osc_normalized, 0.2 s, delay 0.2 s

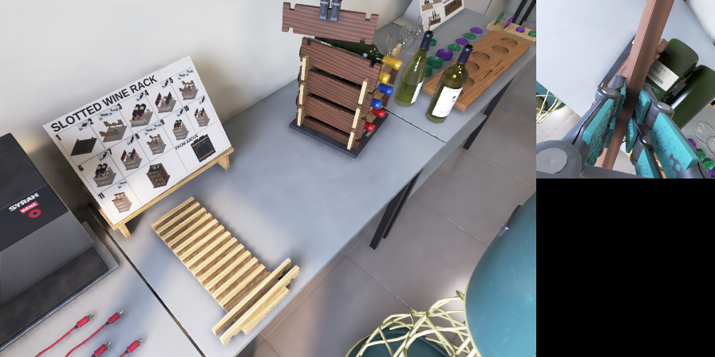R 808 -323 1258, 0 1 -100, 46 -89 -1, 12. Base. Camera 276 491 1708, 43 -46 -77, -73 -68 0

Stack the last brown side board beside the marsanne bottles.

[-0.023, -0.309, -0.014, 0.010, -0.003, -0.135, 1.00, 0.000, 0.000, 0.000]
